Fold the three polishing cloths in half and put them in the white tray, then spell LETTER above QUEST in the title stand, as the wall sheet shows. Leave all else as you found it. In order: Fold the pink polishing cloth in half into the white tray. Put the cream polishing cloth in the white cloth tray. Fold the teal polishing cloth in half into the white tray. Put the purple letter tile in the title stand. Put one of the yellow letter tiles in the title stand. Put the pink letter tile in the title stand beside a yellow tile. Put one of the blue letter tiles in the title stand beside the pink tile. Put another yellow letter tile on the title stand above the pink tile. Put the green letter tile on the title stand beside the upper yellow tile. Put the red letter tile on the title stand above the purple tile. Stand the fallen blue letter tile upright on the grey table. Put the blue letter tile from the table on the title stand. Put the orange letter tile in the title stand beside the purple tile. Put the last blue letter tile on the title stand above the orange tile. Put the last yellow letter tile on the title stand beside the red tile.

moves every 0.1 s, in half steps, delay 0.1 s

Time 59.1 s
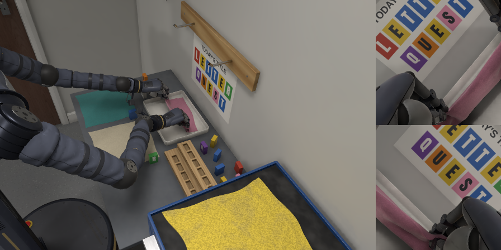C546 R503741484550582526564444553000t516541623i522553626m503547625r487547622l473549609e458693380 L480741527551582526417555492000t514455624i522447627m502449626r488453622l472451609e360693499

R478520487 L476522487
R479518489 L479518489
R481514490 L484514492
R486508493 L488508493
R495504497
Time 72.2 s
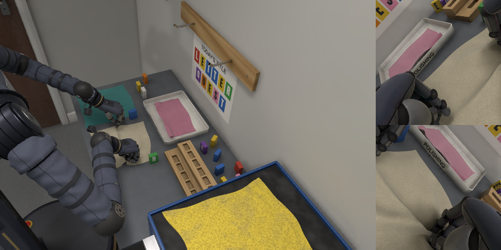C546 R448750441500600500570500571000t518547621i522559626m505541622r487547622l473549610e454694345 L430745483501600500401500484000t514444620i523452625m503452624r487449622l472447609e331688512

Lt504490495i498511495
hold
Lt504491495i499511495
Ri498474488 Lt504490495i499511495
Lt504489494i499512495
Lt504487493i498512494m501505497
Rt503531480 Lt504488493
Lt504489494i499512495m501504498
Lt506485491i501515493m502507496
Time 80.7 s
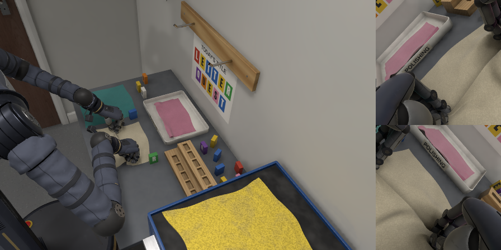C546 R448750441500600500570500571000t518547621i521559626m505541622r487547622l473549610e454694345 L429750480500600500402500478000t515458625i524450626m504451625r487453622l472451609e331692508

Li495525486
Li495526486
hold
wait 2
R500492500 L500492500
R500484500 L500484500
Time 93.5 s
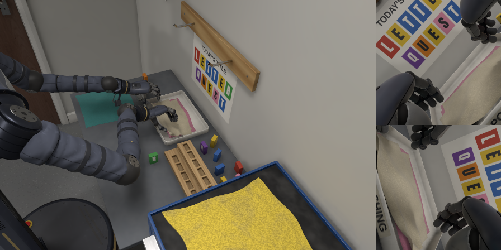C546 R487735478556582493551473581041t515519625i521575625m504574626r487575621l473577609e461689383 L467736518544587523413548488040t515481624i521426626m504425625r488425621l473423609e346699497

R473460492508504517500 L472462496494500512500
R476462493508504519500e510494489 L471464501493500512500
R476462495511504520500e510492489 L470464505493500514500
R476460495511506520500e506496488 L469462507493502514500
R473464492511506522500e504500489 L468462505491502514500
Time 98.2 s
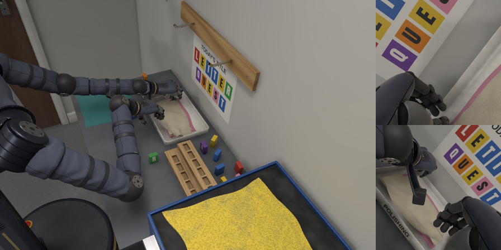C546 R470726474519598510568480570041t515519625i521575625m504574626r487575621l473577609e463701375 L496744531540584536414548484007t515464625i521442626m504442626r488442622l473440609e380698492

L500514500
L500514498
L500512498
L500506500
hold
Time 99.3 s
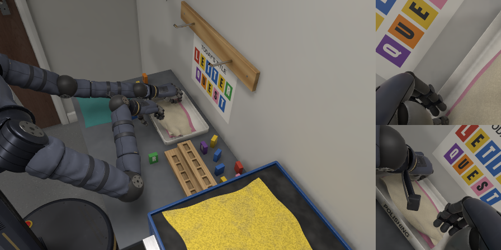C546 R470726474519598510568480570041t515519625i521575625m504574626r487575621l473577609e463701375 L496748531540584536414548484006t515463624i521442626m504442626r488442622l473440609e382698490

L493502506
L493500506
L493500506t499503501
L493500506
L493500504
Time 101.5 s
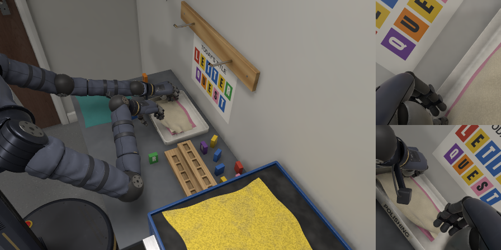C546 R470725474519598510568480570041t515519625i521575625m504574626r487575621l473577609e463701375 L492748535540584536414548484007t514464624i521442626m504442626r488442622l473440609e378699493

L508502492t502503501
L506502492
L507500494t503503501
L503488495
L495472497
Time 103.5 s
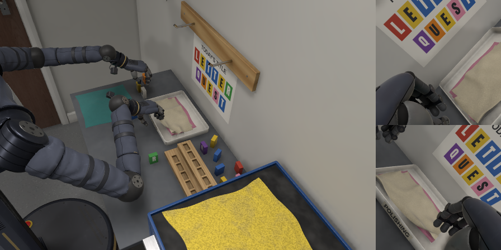C546 R470726474519598510568480570041t515519625i521575625m504574626r487575621l473577609e463701375 L456723533522597506404523484007t515464624i521442626m504442626r488442622l473440609e342686522

hold
hold
R485498508499500502500t500496500i500504501m500504500r500504500l500504500 L484500504499500504500t500504500i500496500m500496500r500496500l500496500
R469494516497502507500t500488500i500512501m500513500r500512500l500513500 L465500510499498506500t500512500i500488500m500488500r500490500l500491500
R456490523496504509500t500480500i500520500m500520500r500518501l500519497 L449500518498496509500t500520500i500480500m500480500r500486500l500483500
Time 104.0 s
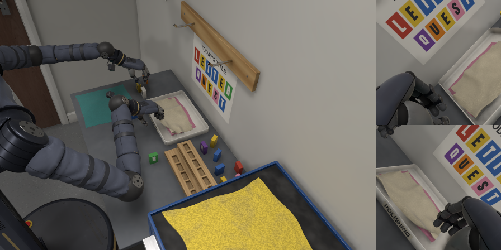C546 R468725475517598509569482570044t515517625i521577626m504576626r487577622l472579609e462702378 L452721534519598503403519484011t515466624i521440626m504440626r488440621l473438609e338684524

R449488528496504509500t500480500i500519500m500520500r500518500l500516495 L438500523498496511500t500525500i500475500m500477500r500475500l500476500
R444488532494504510500i500512499r500513500 L435498519498496511500t500527500i500474500m500476500r500478501l498473497
R440490533494504512500 L436496517497496513500t500523500i500479500m500479500r500477500l500479495
R440492535494504512500e474498557 L437498519497496513500i500486499m500484499r500484499
R442492534494504510500 L439502520496496511500l501495498
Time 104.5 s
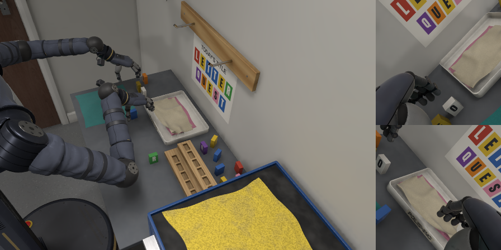C546 R454723483508600504572491568088t515495625i521598625m504598626r487598622l473595607e456703390 L436721538510599502403510480076t515499625i521407626m504409626r488411622l471406607e328680526

R442494532496504509500 L437506521496496511500
R441496530498504509500 L433506520498496509500r500498500
R443502530497504505500 L431510514499496506500
R443512530499502502500e468498540 L433514512499496504500
R441518530500502502500e480488538 L435518511499496502500
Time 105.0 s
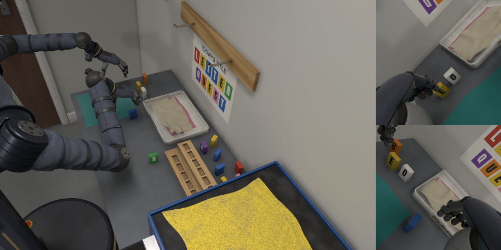C546 R436722492500600500576500566088t515495625i521598625m504599626r487599622l473595607e446703407 L415723544501600500403501475090t515505625i521400625m504400625r487400621l472401605e311673526

R440520533500504500500e487476542 L435522511500496502500
R439520531500504500500e490470545 L433522512500494500500
R443516528500504500500e490468544 L435520511498494500500
R456512523e492472535 L448516508
R469510517500502502500e496476526 L468514503500498500500
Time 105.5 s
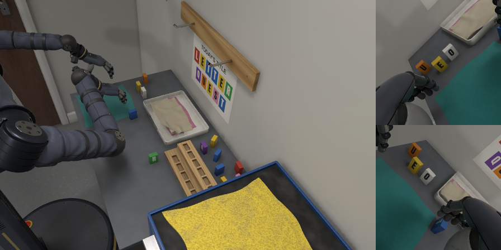C546 R421727500500600500578500563088t515495625i521598625m504599626r487599622l473595607e443696416 L399728547500600500404500471090t515505625i521400625m504400625r487400621l472401605e299667524

R485506508e499488513 L486508501
Re501496504 L496502501
hold
hold
R500514500e506494501 L500512500
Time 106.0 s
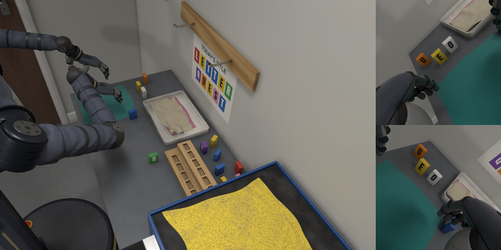C546 R417729502500600500578500562088t515495625i521598625m504599626r487599622l473595607e442693420 L394730548500600500405500470090t515505625i521400625m504400625r487400621l472401605e295664523

R500530500e511490502 L500526498
R502542501e511490502 L501540498
R502550501e507494503 L502546500
R500552500e500502498 L502548501
R500550500 L502548500
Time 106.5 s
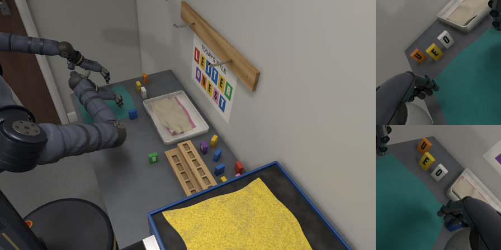C546 R417738503500600500578500562088t515495625i521598625m504599626r487599622l473595607e444691420 L395738547500600500405500470090t515505625i521400625m504400625r487400621l472401605e297668522

R500542498 L502540500
R501530498 L500528500
R502516500 L500516500
R502510500 L500510500
R500510500 L502508500
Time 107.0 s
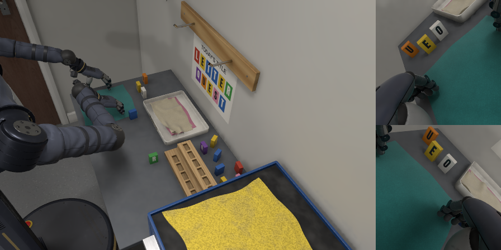C546 R417748503500600500578501562088t515495625i521598625m504599626r487599622l473595607e442694419 L395748548500600500405500470090t515505625i521400625m504400625r487400621l472401605e299673521

R500510500 L502510500
R500508500 L500510500
R500508500 L500508500
R500506500 L500504500
hold
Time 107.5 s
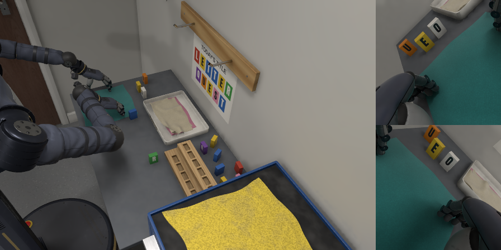C546 R417750503500600500578501562088t515495625i521598625m504599626r487599622l473595607e442695418 L395750548500600500405500470090t515505625i521400625m504400625r487400621l472401605e300674521

hold
R500502500 L500502500
R500504500 L500504500
Rm500500499
R500502500500500500500
hold
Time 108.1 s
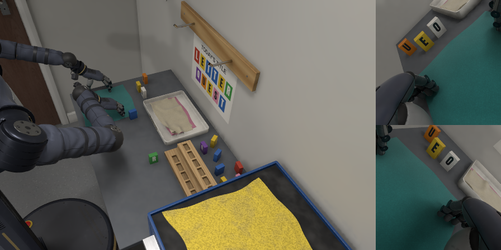C546 R417751503500600500578500562089t515495625i521598625m504599625r487599622l473595607e441695418 L395751548501600500405501470090t515506625i521400625m504400625r487400621l472401605e300674521

Rm501500500
Rt500504500i500495500m501494501r500497500l499495502 Lt500497499i500505500m500505500r500505500l500504502
Ri500494500m500494501r500496500l499494502 Li500506500m500506500
Rt500504500i500494500l500494502 Lt500496499i500506500r500505500l500504502
Rt500504500i500494500m500495500r500496500l500496500 Lt500494500i500506500m500506500r500506500l500504502
Rt500504500i500494500m500495500r500496500l499499499 Lt500493500i500506500m500506500l500504502
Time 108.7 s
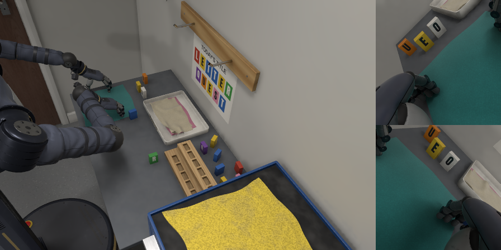C546 R418751503500600500578500562081t515499625i521592625m504596625r487596622l473587610e441695418 L395751548501600500405501470082t515502624i521406625m504404625r488405621l472405607e300674521

Rt500504500i500494500m500495500l499501499 Lt500493500i500506500r500506500l500504501
Rt500504500i500494500m500495500r500496500l499503498 Lt500493500i500506500m500506500r500505500l500504501
Rt500504500i500494500m500495500r500496500 Lt500494500i500506500r500505500l500504500
Rt500504500i500494500m500495500r500496500l499504498 Lt500494501i500506501m500505501r500505500
Rt500504500i500495500m500495500r500496500l499508498 Lt500494500i500505500m500505500r500505500
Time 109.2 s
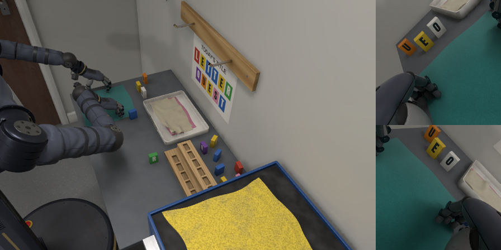C546 R418751503500600500578500562069t515504625i521583625m504592625r487590622l473582611e441695418 L395751548501600500405501470065t515493624i521416625m504410625r488413621l473415610e300674521

Rt500504500i500495500m500495500r500496500 Lt500495500i500505500m500505500r500505500
R500502500t500504500i500495500m500495500r500496500 Lt500496500i500505500m500505500r500505500l499497498
Rt500504500i500495500m500495500r500495500 Lt500496500i500505500m500505500r500505500l499497498
Rt500505500i500495500m500495500r500495500 Lt500496500m500505500r500505500l499492498
Ri500495500m500495500r500495500 Lt500496500i500505500m500505500r500505500
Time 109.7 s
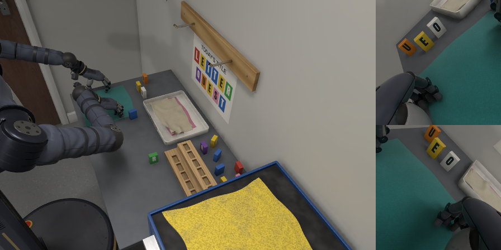C546 R417751503500600500578500562059t515508625i521575625m504589625r487583622l472590609e441695419 L395751548501600500405501470053t515486624i521421626m504415625r488421621l473417611e300674521

Rt500505500i500496500m500495500r500495500 Lt500496500i500505500m500505500r500505500
Ri500495500m500495500r500495500 Lt500496500i500505500m500504500r500505500
Rt500505500i500496500m500495500r500494500 Lt500496500i500506500m500505500r500505500
Ri500496500m500495500r500494500 Lt500496500i500506500m500504500r500505500
Rt500505500i500495500m500495500r500494500 Lt500496500i500507499m500504500r500505500
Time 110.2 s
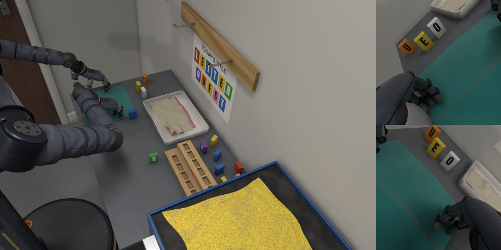C546 R417751503500600500578500562051t515511625i521568625m504585625r487575622l472590609e441695419 L395751548501600500405501470044t515482624i521425626m504422625r488428621l472409609e300674521

Rt500505500i500495500m500501500r500494500 Lt500496500i500507499m500504500r500505500
Rt500505500i500495500m500501500r500494500 Lt500496500i500507499m500504500r500505500
Rt500505500i500494500r500494500 Lm500504500r500505500
Rt500505500i500493500r500494500 L502502501t500496500i500504500m500504500r500505500
Rt500505500i500497499r500494500 Lt500495500i500503501m500504501r500505500
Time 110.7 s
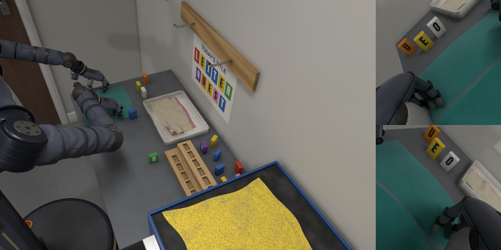C546 R418750503500600500578500562043t515516625i521564626m504585625r487566622l472590609e441695419 L395751548500600500405500470032t515478625i521434625m504429625r488436621l472409609e300674521

Rt500505500r500494500 Li500503500m500504500r500505500
Rt500505500r500494499 Lt500493499i500505500m500505500r500505500
Rt500505500r500494499 Lt500494500i500506500m500506500r500505500
Rt500505500r500494500 Lm500505500r500505500
Rt500506500r500495500 Lt500494500i500505500m500505500r500505500
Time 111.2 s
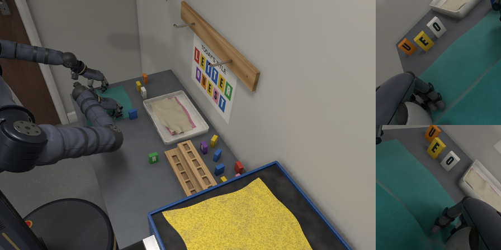C546 R417750503500600500578500562036t515522625i521561625m504585625r488557621l472590609e441695419 L395751548500600500405500470022t515474625i521440625m504434625r488444622l472409609e300674521

Rt501507499r500495500 Lt500493500i500506500m500506500r500505500
Rt501507499r500495500 Lt500492499i500506500m500506500r500505500
R502502501501500498500t500507499r500495500 L502502501501500498500t500497499i500506500m500506500r500505500
R502500500t500504499i500499500m500499500r500516500 L502502501i500507499m500506500
R502500500501500498500t501508498i500497499m500498500r500519500 Lm500506499
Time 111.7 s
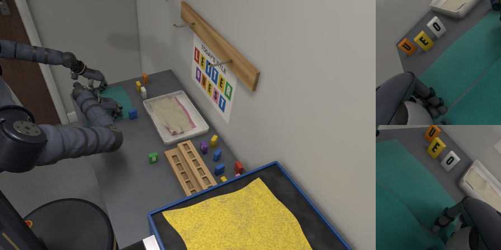C546 R417750503500600500578500562031t515527625i521561625m504585625r488549622l472590609e441695419 L395751548500600500405500470011t515471625i521447626m504443626r488451622l472409609e300674521

Rt501510497i500494498m500496499r500516500 Lm500506499
Rm500497500 Lm500506500
Rm500498500
Rm500499500 Lt500496499m500499500
Rt500502500 Lt500491498i500503499m500500499
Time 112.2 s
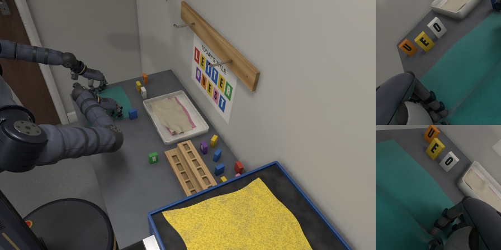C546 R417750502501600501578499562016t516538622i521556623m504581625r487567622l472590609e441695418 L395751548501600500405501470004t515471625i521452625m504451626r488453622l472409609e300674521

Lt501487497i500506498m500501499
Rm500499500 Lt501488497m500502499l500501500
Ri499498500r500499500 Lm500502499
Lt500489497i499507497m500503499
Rt500502500m500499500 Ll500501500
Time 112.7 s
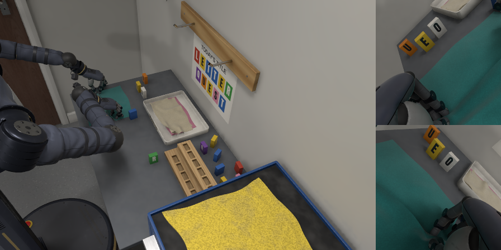C546 R417750503501600501578499562014t516539622i521556624m504580625r487567622l472590609e441695418 L395751548501600500405501470000t516466624i522452625m504451625r488453622l472411609e300674521

Ri500498500r500499500 Ll500502501
Rm500499500
Rt500503499i500497499m500498500r500498500
Ri500497499 Ll501499500
Ll501498499
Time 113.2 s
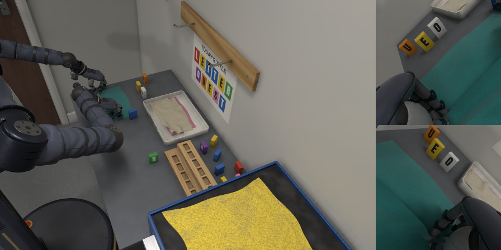C546 R417750503501600501578499562013t516539622i521555624m504579625r488565622l472590609e441695418 L395751548501600500405501470000t516466624i522452625m504451625r488453622l472412610e300674521

Rr500499500
Rt500503499
hold
Ri500497499
hold
R500498500 L498500500
L498498500
R500498500 L500498498
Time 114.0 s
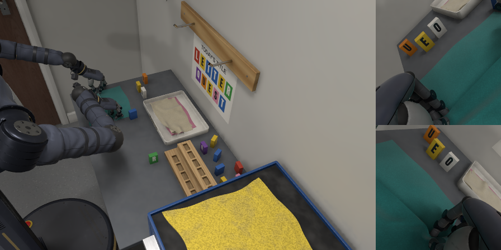C546 R417750503501600501578499562012t516540622i521554624m504577625r488564622l472590609e441695418 L395751548501600500405501470000t516466624i522452625m504451625r488454622l473413610e300674521

R500498498
hold
hold
hold
R500498500t500505498i500496499m500499500 L502496500t500487496i498509496m501504498
Rt501512496i500492498m500497500l500499500 L502494500t501481493i497512495m501505497
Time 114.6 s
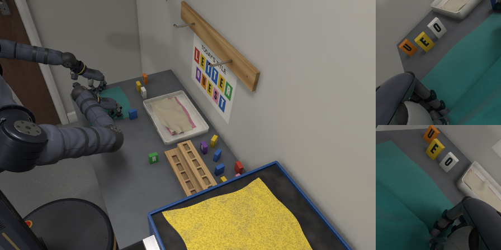C546 R417750502501600501578499562011t516540622i521554624m504577625r488564622l472590609e442695418 L395750548501600500405501470000t516466624i522452625m504451625r488454622l473413610e299674521

R500496498t501512495i499492497 L500494500t501480493
R500496498t501513495i499491496m500497499r500499500 L500494500i499513494m500505497
Ri499490496m500497499r500498500l500498500
R502498500 L500496498t503480492
R502496500m500499500 L500496498
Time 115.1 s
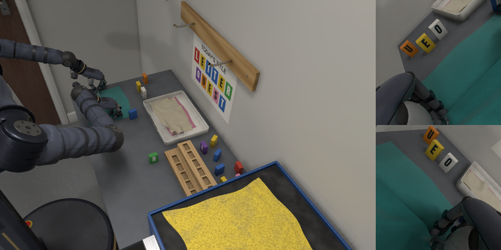C546 R417749502501600501578499562008t515542622i521555625m504573624r488562622l472588609e442695418 L395749548501600500405501470000t516464624i520451625m504452625r488454622l473413610e299673521

R501494498t502512495l500499500 L500494498
R500492498i499489496l500499500 L500492500
R500488500l500499500 L500490500
R500486500t502513495l500499500 L500488500
R500486498m500499500r500499500l500499500 L500488500
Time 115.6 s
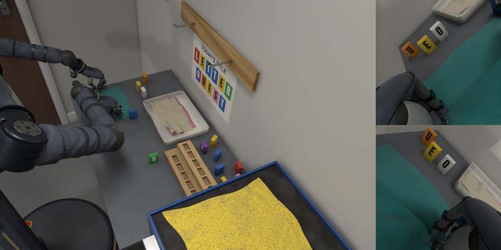C546 R417747502501600501578499562007t515541622i521555625m504573624r488562622l472586609e442695418 L395747547501600500405501470000t516464623i520451625m504453624r488454622l473413610e299673521

R500486498l500499500e507490504 L500486500
R500486498i499488496l500499500 L500486500
R502486500t502513495m500499500 L500486500
R500488500r500499500l500499500 L500488500
R500492500t502514494 L500492500
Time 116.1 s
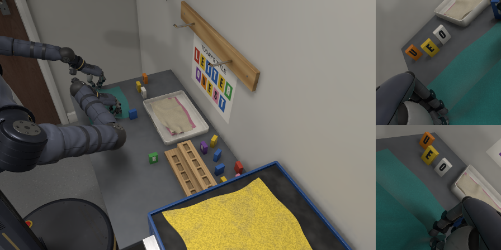C546 R418743502501600501578499562006t515542622i522555626m504571624r488561622l472584609e444693419 L395743547501600500405501470000t516464623i520451625m504453624r488454622l473413610e298671522

Ri498487495m500499500r500499500l500499500
R500500500
Rl500499500
Rr500499500
L500498500
R502492500l500499500 L500492500
R502482500 L500482500
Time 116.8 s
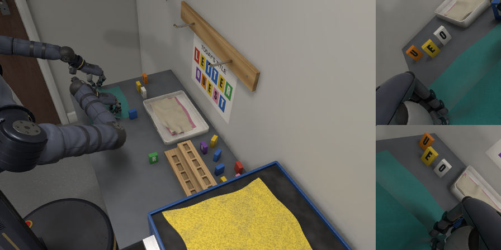C546 R417742502501600501578499562006t514542622i520555626m504570624r488559622l472582609e444693419 L395743547501600500405501470000t516464623i520451625m504453624r488454622l473412610e298670522

R504472499 L502472501
R506466499l501499500 L506464501
R506462499498500500500 L508462498
R506462499t503515494e517472512 L506464499
R504462501l500499500e524460515 L504462499
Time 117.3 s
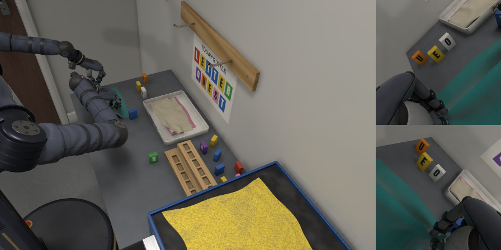C546 R419735502501600500578499562006t514542622i520555626m504570624r488559622l473581609e446690420 L396735547501600500405501470000t516464623i520451625m504453624r488453622l473412610e297668522

R506462501e521466510 L504462501
R505462497i500486495m500499500e518468508 L504462501
R505462497l500499500e520462508 L504462499
R508462498499500502500e518466506 L504462499499500502500
R508462500r500499500e518466506 L504464501
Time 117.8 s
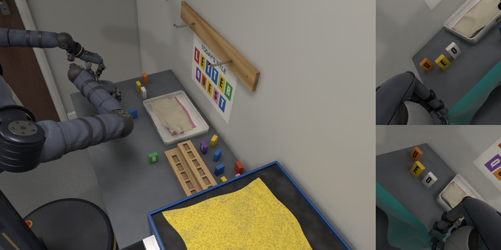C546 R420724502501600500578499562004t514543622i522555626m504570624r488559622l473580609e452680423 L397724547501600500405501470000t516464623i520451625m504453624r488453622l473412609e297664523

R506470501t503514494i498485494l500499500e514468507 L502472500
R504480499e510474506 L500482500
R500490500e505484503 L500490500
R500496500l500499500
hold
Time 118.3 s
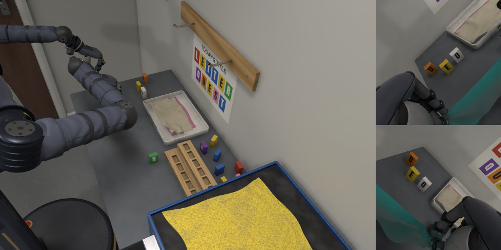C546 R421717502500600500578500562004t514543622i522555626m504569624r488558622l472579609e455673425 L398718547500600500405500470000t516463623i520451625m504453624r488453622l473412609e297662524

hold
Rl500499500
Rm500499500
Rl500499500
Rl500499500
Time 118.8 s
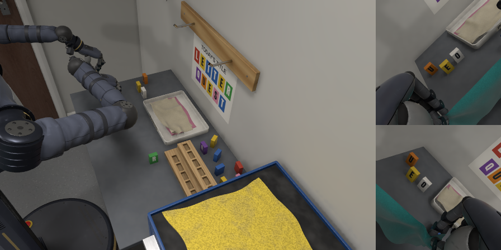C546 R421717502500600500578500562004t514543622i522555626m504569624r488558622l472578609e455673425 L398718547500600500405500470000t516463623i520451625m504453624r488453622l473412609e297662524

hold
Rl500499500
Rl500499500
hold
Rl500499500
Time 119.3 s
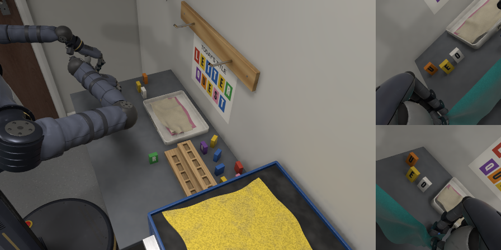C546 R421717502500600500578500562003t514543622i522555626m504569624r488558622l472576609e455673425 L398718547500600500405500470000t516463623i520451625m504453624r488453622l473412609e297662524

Rl500499500
hold
Rl500499500
Rl500499500
hold
Rl500499500
R505492497l500499500 L505492497
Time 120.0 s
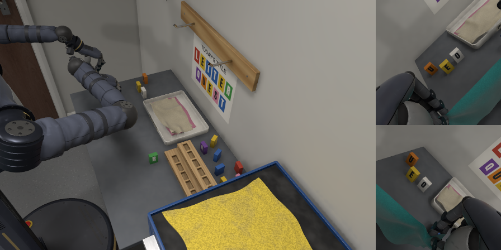C546 R421717502500600500578500562003t514543622i522555626m504569624r488558622l472574609e455673425 L398718547500600500405500470000t516463623i520451625m504453624r488453622l473412609e297662524

R512482491e515486494 L512480491
R523470484501500498500l500499500e529464491 L523468484501500498500
R532456480l501499500e536458485 L534458478
R540450478501500498500e536464479 L537454475501500498500
R542454476501500496500l500499500e535472475 L540456476501500496500
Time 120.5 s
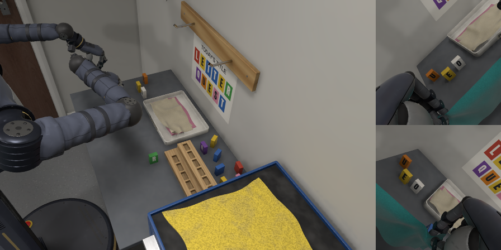C546 R426711499501600501578499562003t514543622i522555626m504568624r488558622l472573609e460667423 L403711544501600500405501470000t516464623i520451625m504453624r488453622l473412609e300664525

R544462479501500496500l500499500e531478474 L543462480503500495500e533508511
R548472485501500496500e529482473 L548470485503500495500e540510511
R553482490503500493500l500499500 L555482489503500493500
R560488494504500493500l500499500 L558492493504500493500
R563492496504500493500 L560496494504500493500
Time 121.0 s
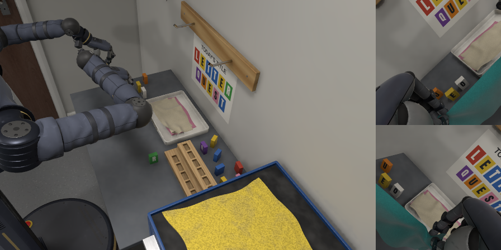C546 R439701494506600503578494562003t514543622i522555626m504568624r488558622l472572609e469661415 L416702540506600503405507470000t516464623i520451625m504453624r488453622l473412609e310667528

R565494495504500491500l500499500 L565496495504500491500
R566496493504500491500 L565498497504500491500
R564496493504500493500l500499500 L563498498506500490500
R563496496504500491500l500499500 L563496496506500490500
R563498496506500490500 L565496497504500491500
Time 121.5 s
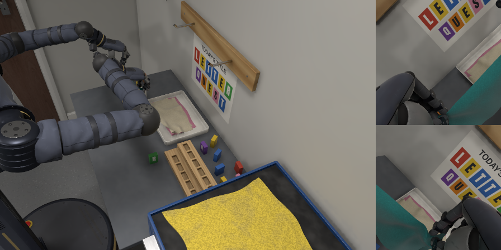C546 R457700493513599507577486562003t514543622i522555626m504568624r488558622l472571609e475659406 L434701539514599507406515470000t516463623i520450625m504453624r488453622l473412609e325674528

R563502496506500490500l500499500 L566496499504500491500
R563504496504500491500 L565498497506500490500
R563504496504500491500l501499500 L565502497506500490500
R561504498506500490500l501499500 L565504495506500490500
R561506498506500490500 L562506494506500488500
